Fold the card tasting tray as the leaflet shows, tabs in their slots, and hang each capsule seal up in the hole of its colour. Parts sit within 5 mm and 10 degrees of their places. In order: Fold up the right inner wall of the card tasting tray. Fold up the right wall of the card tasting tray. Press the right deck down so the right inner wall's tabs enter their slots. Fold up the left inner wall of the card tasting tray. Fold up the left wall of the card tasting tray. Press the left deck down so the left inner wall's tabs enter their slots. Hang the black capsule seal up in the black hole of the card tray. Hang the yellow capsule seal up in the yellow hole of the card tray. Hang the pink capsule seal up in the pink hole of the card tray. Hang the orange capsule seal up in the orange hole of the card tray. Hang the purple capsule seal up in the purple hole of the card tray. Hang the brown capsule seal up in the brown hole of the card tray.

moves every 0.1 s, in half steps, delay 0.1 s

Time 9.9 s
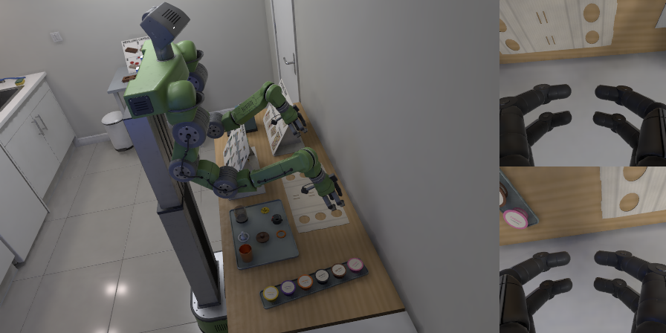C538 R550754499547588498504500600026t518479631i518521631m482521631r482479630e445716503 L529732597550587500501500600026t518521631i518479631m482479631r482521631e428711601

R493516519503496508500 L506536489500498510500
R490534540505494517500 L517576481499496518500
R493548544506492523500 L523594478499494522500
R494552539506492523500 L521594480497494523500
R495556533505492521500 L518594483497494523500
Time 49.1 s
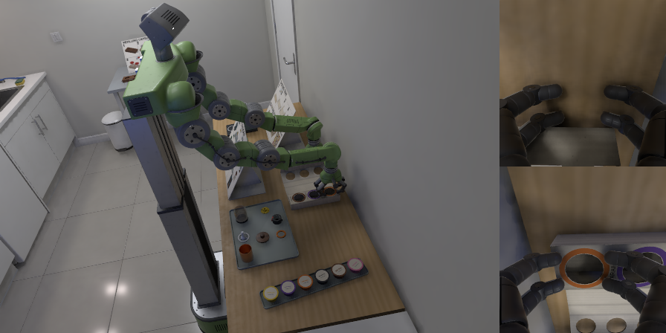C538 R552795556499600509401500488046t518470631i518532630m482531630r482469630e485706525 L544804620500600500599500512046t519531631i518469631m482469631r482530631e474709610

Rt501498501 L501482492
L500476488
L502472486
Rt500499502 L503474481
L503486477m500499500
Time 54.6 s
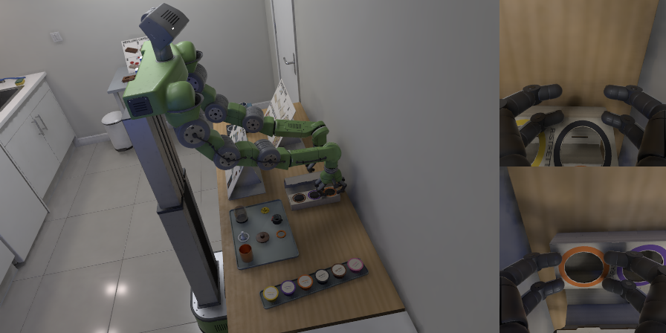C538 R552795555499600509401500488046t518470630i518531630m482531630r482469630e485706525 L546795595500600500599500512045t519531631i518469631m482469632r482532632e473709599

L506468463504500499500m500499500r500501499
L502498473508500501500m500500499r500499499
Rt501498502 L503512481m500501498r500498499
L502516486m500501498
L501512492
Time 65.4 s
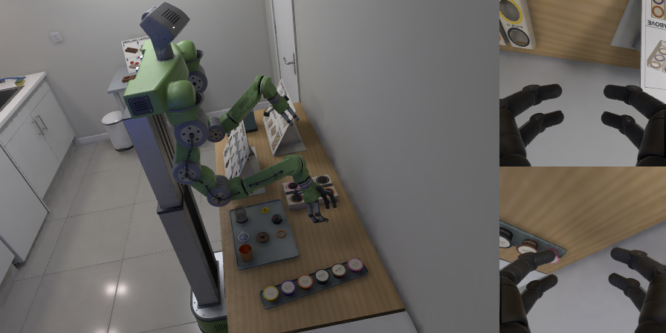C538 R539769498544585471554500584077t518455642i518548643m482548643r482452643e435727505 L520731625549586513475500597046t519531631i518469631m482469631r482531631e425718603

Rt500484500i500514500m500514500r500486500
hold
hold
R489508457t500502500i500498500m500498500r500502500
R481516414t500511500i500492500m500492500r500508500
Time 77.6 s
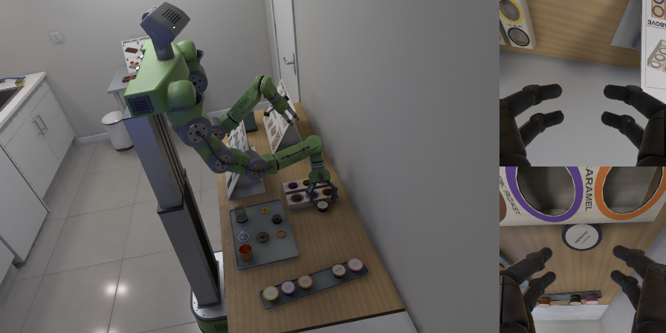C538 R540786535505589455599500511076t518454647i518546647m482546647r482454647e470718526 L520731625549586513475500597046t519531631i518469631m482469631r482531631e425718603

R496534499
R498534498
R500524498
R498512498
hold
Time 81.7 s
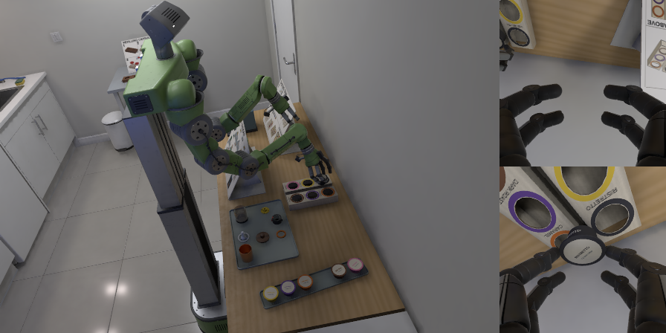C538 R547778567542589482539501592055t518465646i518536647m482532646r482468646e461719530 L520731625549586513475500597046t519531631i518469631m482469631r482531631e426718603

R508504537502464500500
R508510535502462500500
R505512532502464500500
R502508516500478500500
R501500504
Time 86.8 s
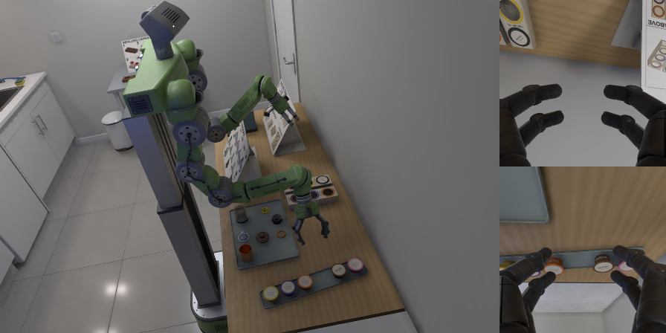C538 R519777475509590457598499518076t518454647i518546647m482546646r482454647e438728504 L520731625549586512475500597046t519531631i518469631m482469631r482531631e426718603

R426508416498538500500
R426510416498538500500
R425510419498538502500
R421510421498538502500
R419512422498538500500
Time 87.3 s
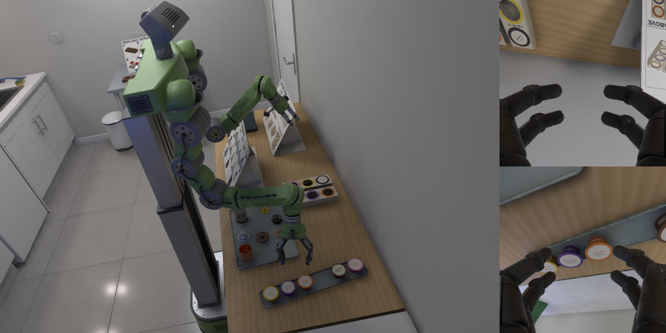C538 R499780453493590456599500483076t518454647i518546647m482546646r482454647e431729503 L520731625549586512475500597046t519531631i518469631m482469631r482531631e426718603

R419512424498538500500
R418514426498538502500
R418520430498538502500
R423524437498536500500
R449516461498522500500
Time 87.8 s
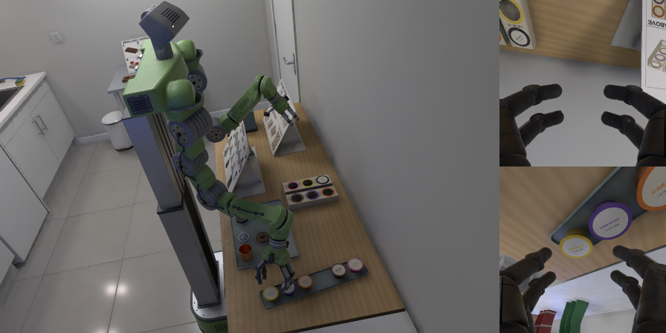C538 R478784433478590462587500450076t518454647i518546647m482546646r482454647e429730503 L520731625549586512475500597046t519531631i518469631m482469631r482531631e426718604

hold
hold
hold
R498500500
hold
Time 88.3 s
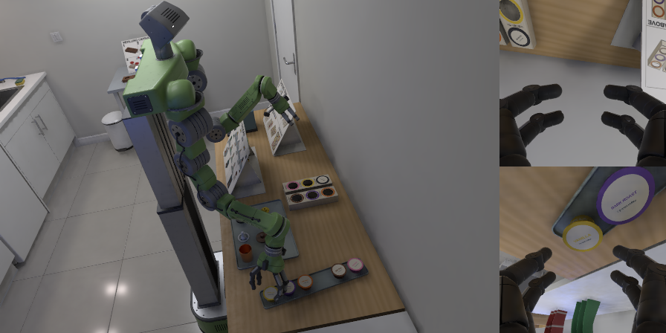C538 R473786430475589462583500445076t518454647i518546647m482546646r482454647e429730502 L520731625549586513475500597046t519531631i518469631m482469631r482531631e426718603

L496500503
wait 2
L498498500
hold
R498502500
R498518500
R498532498
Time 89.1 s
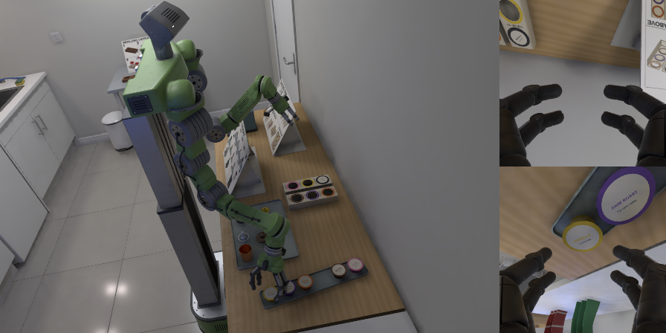C538 R473786430475589462583500445076t518454647i518546647m482546646r482454647e429730502 L520731625549586513475500597046t519531631i518469631m482469631r482531631e426718604

R498532498
R498524500
R498512500
hold
R498500502
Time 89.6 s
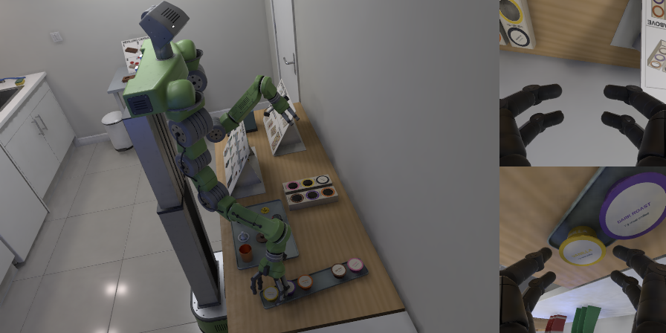C538 R473793429475589462583500445076t518454647i518546647m482546646r482454647e430731502 L520731625549586513475500597046t519531631i518469631m482469631r482531631e426718604

hold
Rt500503500i500498500m500497500r500502500
R498498500t500508500i500492500m500491500r500508500
Rt500512500i500488500m500488500r500512500
Rt500501500i500498500m500498500r500501500
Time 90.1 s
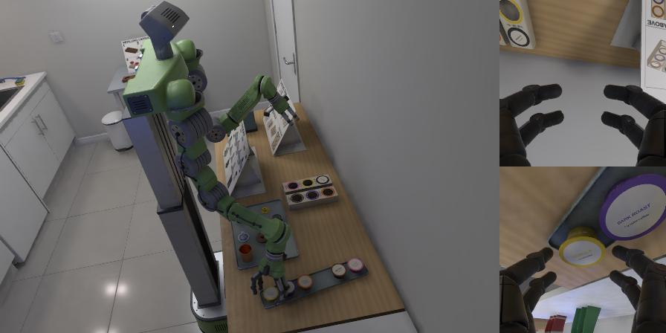C538 R473793430475589462583500445066t518459647i518542647m482541646r482459647e430731502 L520731625549586513475500597046t519531631i518469631m482469631r482531631e426718604

Rt500503500i500496500m500496500r500504500
Rt500502500
Rt500505500i500495500m500495500r500505500
Rt500502500m500497500
R498498500t500502499i500496499m500497499r500503499
R498492500t500503499i500495499m500497499r500504499
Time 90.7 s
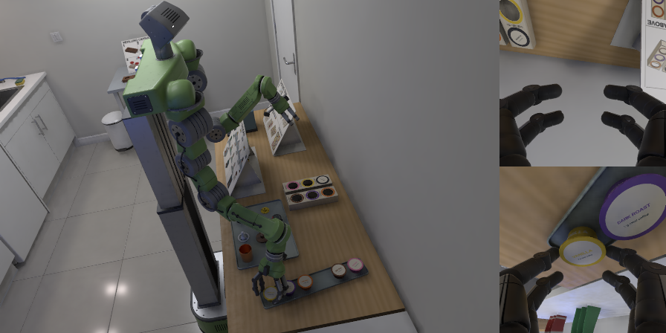C538 R473793430475589462583500445055t518464647i518536647m482534647r482465647e430731502 L520731625549586513475500597046t519531631i518469631m482469631r482531631e426718604

R498482500m500497500
R498462500
R498450500t500503500
R498466500
hold
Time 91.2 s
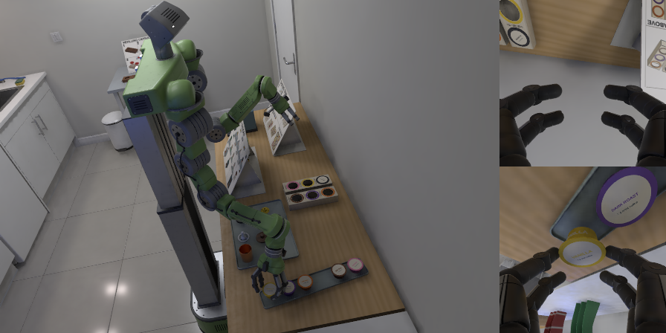C538 R473786430476589462583500445054t518465646i518535646m482531646r482469646e429730502 L520731625549586513475500597046t519531631i518469631m482469631r482531631e426718604

hold
hold
R511478535500486500500
R525458569500470500500
R530462588500464500500
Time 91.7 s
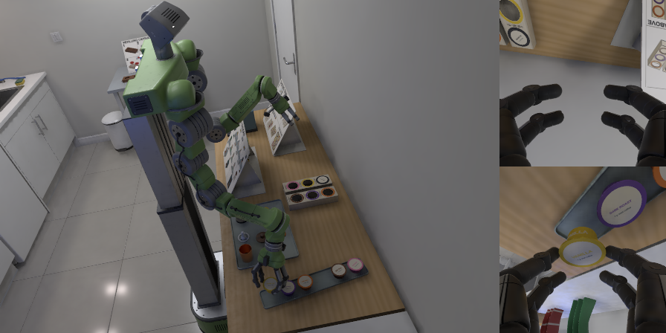C538 R476782434478589461587500451054t518465646i518535646m482530646r482469646e428730503 L520731625549586513475500597046t519531631i518469631m482469631r482531631e426718604

R531476596500464500500
R533486598500464500500
R535492598502462500500
R537494595502462500500
R535494598502464500500
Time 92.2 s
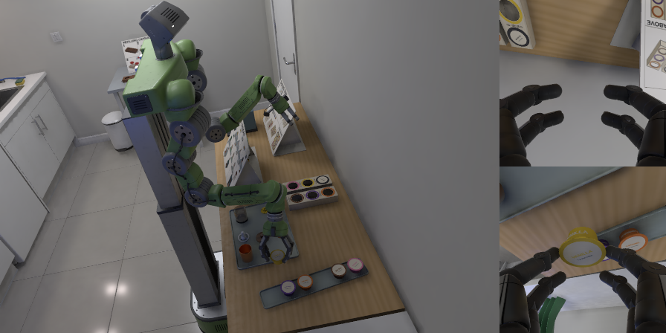C538 R485776460493589455599500483054t518465646i518535646m482530646r482469646e416728507 L520731626549586513475500597046t519531631i518469631m482469631r482531631e426718604

R536496600502464500500
R535498598502462500500
R535498598502462500500
R535498598502464500500
R536500600502464500500
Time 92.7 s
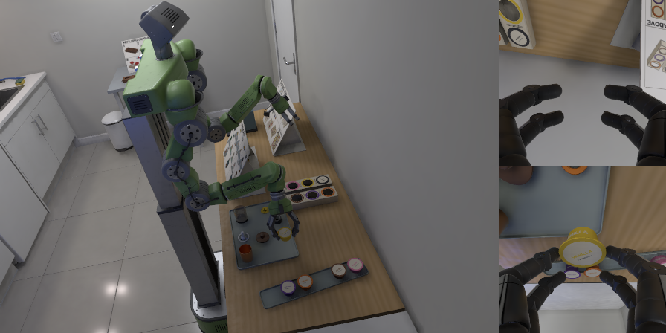C538 R496775486508589455599500517054t518465646i518535646m482530646r482469646e415727502 L520731625549586513475500597046t519531631i518469631m482469631r482531631e426718604

R537500597502462500500
R537500597504462499500
R535500598504462499500
R535502598502462500500
R535502598502462500500
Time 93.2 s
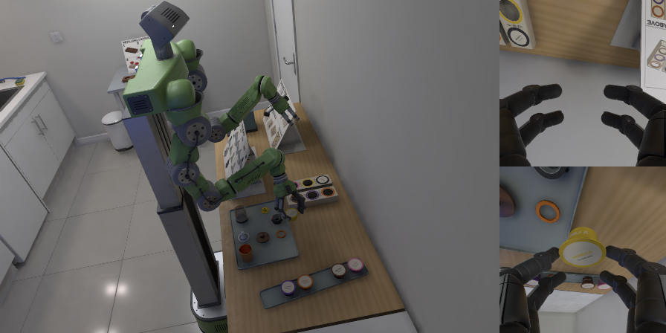C538 R506775513523589460587500549054t518465646i518535646m482530646r482469646e423729501 L520731625549586513475500597046t519531631i518469631m482469631r482531631e426718604

R535502598502464500500
R535502598502464500500
R537504595502462500500
R537504597502462500500
R535504598502462500500
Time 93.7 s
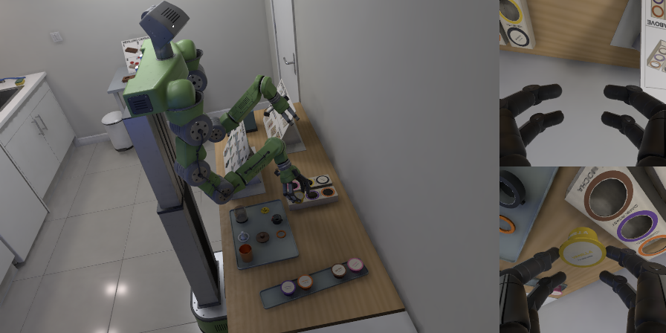C538 R517777539534589470566500575054t518465646i518535646m482530646r482469646e435729509 L520731626549586513475500597046t519531631i518469631m482469631r482531631e426718604

R535504596502462500500t500503500i500496500m500499500r500501500
R535506596502462500500t500500501i500501500m500503500r500498500
R537508595502462500500t500499500
R537512595502462500500
R534514588502464500500r500499501
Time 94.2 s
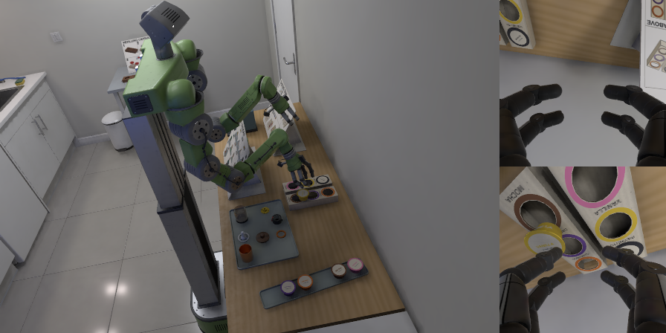C538 R528779568543589484533501594049t518467646i518532646m482533646r482468646e447726523 L520731626549586513475500597046t519531631i518469631m482469631r482531631e426718603

R520508553504476499500
R505500519
R498498500
hold
hold
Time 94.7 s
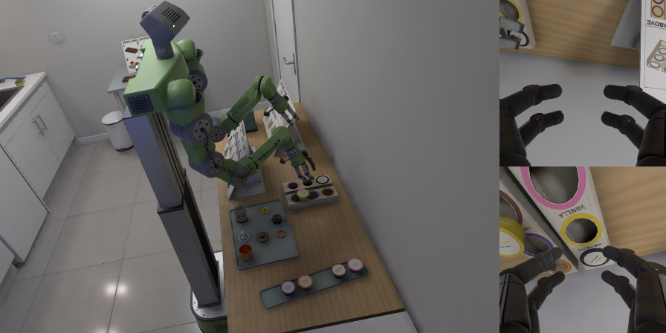C538 R531780575544589490523500597050t518467646i518533646m482533646r482467647e450725526 L520731626549586512475500597046t519531631i518469631m482469631r482531631e426718603

hold
hold
L499498496
hold
hold
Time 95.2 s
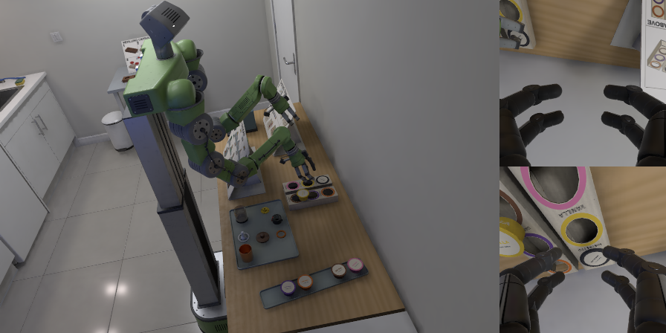C538 R531780575544589490523499597050t518467646i518533646m482533646r482467647e450725526 L520731625549586512475500597046t519531631i518469631m482469631r482531631e426718603

hold
R487478470502500514500t500494500i500506500m500506500r500494499
R474462439506500527500t500492500i500508500m500508500r500492499
R468472422509500535500
R464492414508500535500r500496500
R465512416508500535500
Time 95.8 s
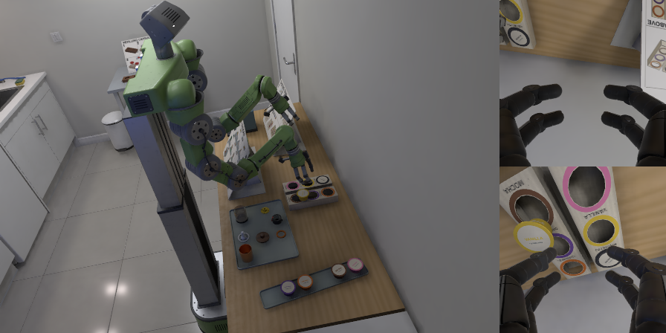C538 R526775565529595494523499597063t518460646i518539646m482540646r482460646e449725520 L520731625549586512475500597046t519531631i518469631m482469631r482531631e426718603

R468526426507500533500
R479520455503500522500 L498500500
R492506485
R498500498498500502500
hold
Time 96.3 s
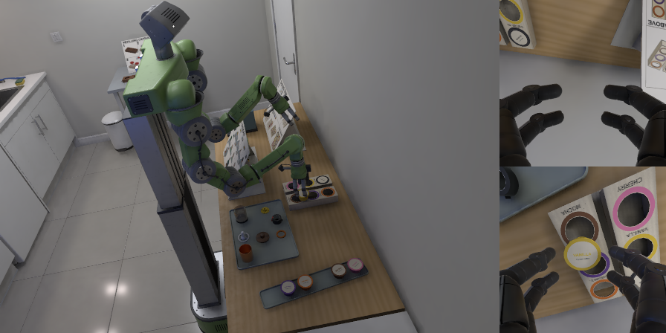C538 R520779551507600499523499597065t518459646i518540646m482541646r482459646e448726514 L520731625549586513475500597046t519531631i518469631m482469631r482531631e426718603

hold
R498498498
R498508498
R498528498
R498538498
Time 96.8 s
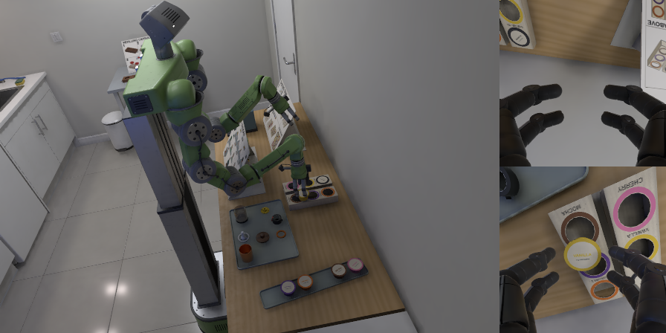C538 R520780551507600499523500597065t518459646i518540646m482541646r482459646e448726515 L520731625549586513475500597046t519531631i518469631m482469631r482531631e426718603

R498536498
R498524498
R498510498
hold
hold
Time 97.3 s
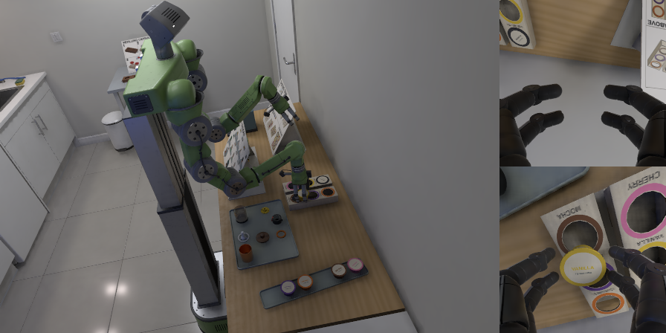C538 R520788551507600498523500597066t518459646i518540646m482541646r482459646e448727514 L520731625549586513475500597046t519531631i518469631m482469631r482531631e426718603

hold
Rt500506500i500494500m500494500r500506500
Rt500511500i500489500m500489500r500511500
Rt500512500i500488500m500488500r500512500
Rt500507500i500493500m500493500r500507500
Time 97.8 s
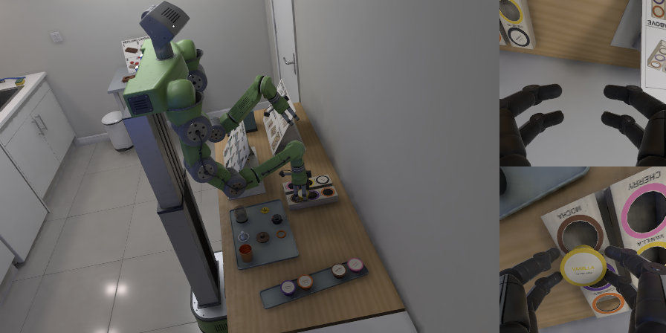C538 R520788551507600499523500597051t518467646i518533646m482534646r482466646e448727514 L520731625549586513475500597046t519531631i518469631m482469631r482531631e426718603

Rt500502500r500504500
Rt500501500m500499500
hold
Rt500502500i500497500m500497500r500503500
R498496500i500499500m500498500r500502500
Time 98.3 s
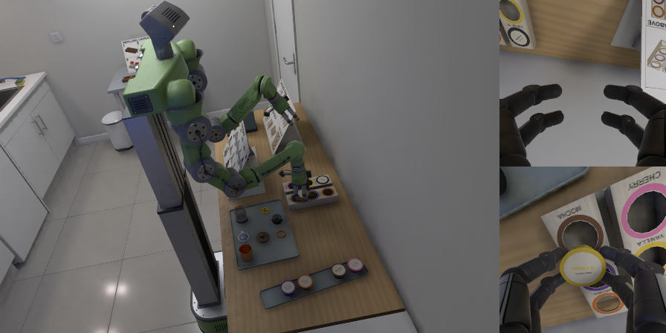C538 R520788551507600499523500597041t518472646i518529646m482529646r482471646e447727514 L520731625549586513475500597046t519531631i518469631m482469631r482531631e426718603

R498490500i500498500m500498500r500502500
R500484498t500503500i500497500m500497500r500503500
R500480498
R498482498m500497500r500503500
Rt500502500i500497500m500497500r500503500
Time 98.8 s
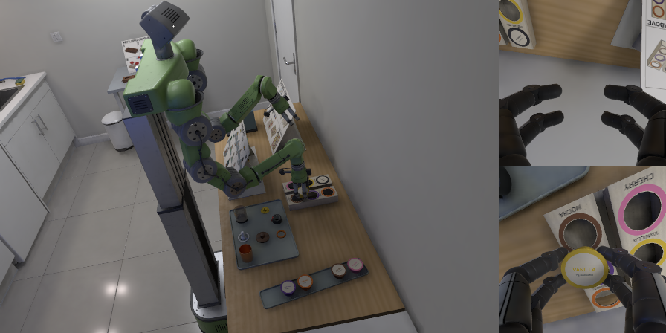C538 R520784551507600499523500597035t518475647i518525646m482526646r482475646e448727514 L520731625549586513475500597046t519531631i518469631m482469631r482531631e426718603

hold
Ri500499500
Rt500502500i500499500
R502494516
R513484547
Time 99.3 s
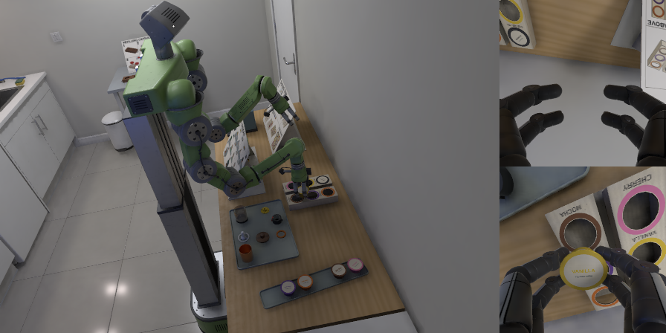C538 R520784551507600499523500597031t518476647i518523646m482524647r482478646e448727514 L520731625549586513475500597046t519531631i518469631m482469631r482531631e426718603

R521482572
R525488581
R525500581i500501500
R522512578
R515512556
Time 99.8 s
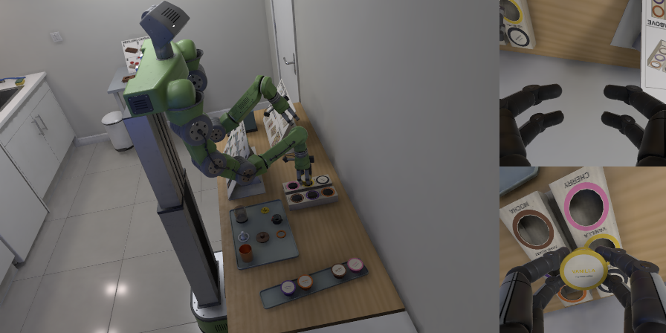C538 R526782571507600498523501597031t518477647i518523646m482524647r482478646e458722525 L520731625549586513475500597046t519531631i518469631m482469631r482531631e426718603

R506504525
hold
hold
hold
hold
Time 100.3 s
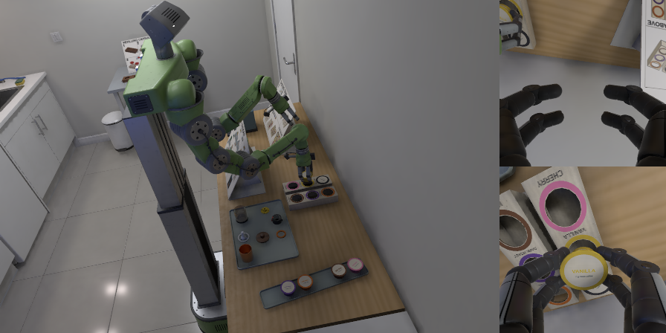C538 R527783576507600498523500597031t518477647i518524646m482524647r482478646e462719530 L520731625549586513475500597046t519531631i518469631m482469631r482531631e426718603

R502518498
R504532497
R502532498
R500522498
R498512498
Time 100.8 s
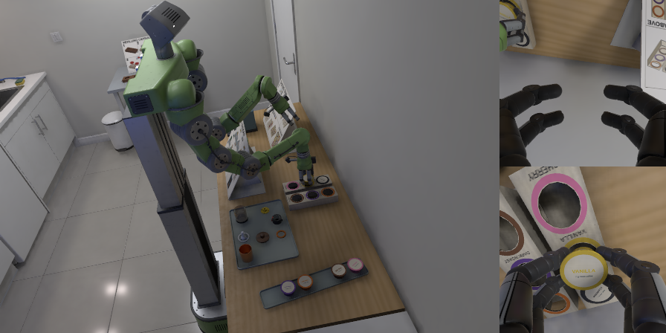C538 R528789576507600498523500597031t518477647i518524646m482524647r482478646e463720530 L520731625549586512475500597046t519531631i518469631m482469631r482531631e426718603

hold
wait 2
Rm500499500
hold
Rt500499500m500501500r500499500
Rt500498500i500502500r500498500
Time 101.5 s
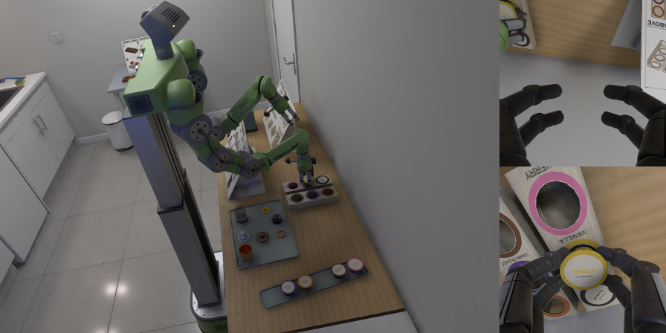C538 R528790576507600498523500597031t518477647i518524646m482525647r482478646e463720530 L520731625549586512475500597046t519531631i518469631m482469631r482531631e426718603

Rt500497500i500503500m500502500r500497500
Rt500496500i500504500m500503500r500497500
Rt500492500i500506500m500506500r500494500
Rt500486500i500511500m500511500r500489500
Rt500480500i500514500m500513500r500485500
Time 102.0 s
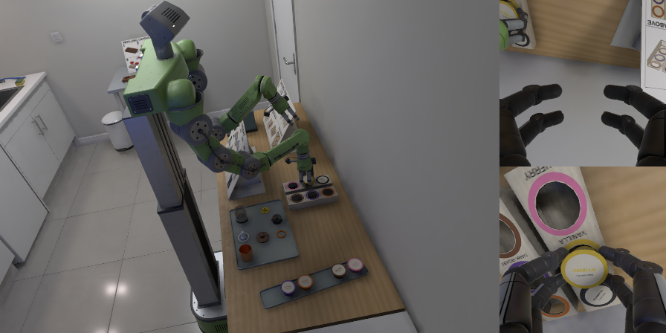C538 R528790576507600498523500597039t518473646i518528646m482528647r482474647e463720530 L520731625549586512475500597046t519531631i518469631m482469631r482531631e426718603

Rt500482500i500510500
Rt500487500m500505500
Rt500499500
Rt500506500
Rt500507500
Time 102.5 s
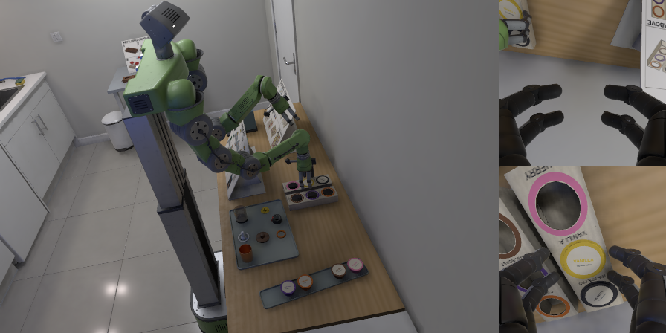C538 R528790576507600498523500597073t518451646i518541646m482541647r482459647e463720530 L520731625549586512475500597046t519531631i518469631m482469631r482531631e426718603

Rt500505500
hold
hold
hold
R498482498
R499464492
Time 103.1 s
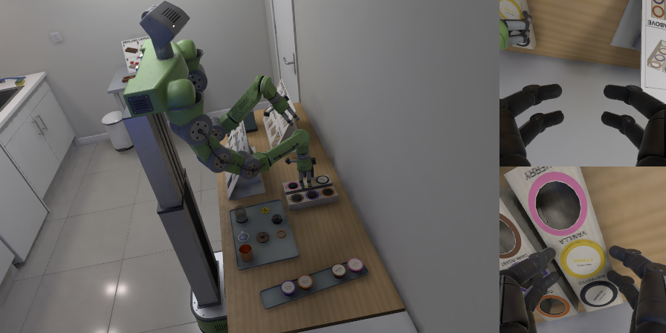C538 R528790576507600499523500597066t518459646i518541646m482541647r482459646e463720530 L520731625549586512475500597046t519531631i518469631m482469631r482531631e426718603

R508458460500498500500
R516464423500494500500
R519476402500494498500
R522486395500494498500
R524494395500494498500
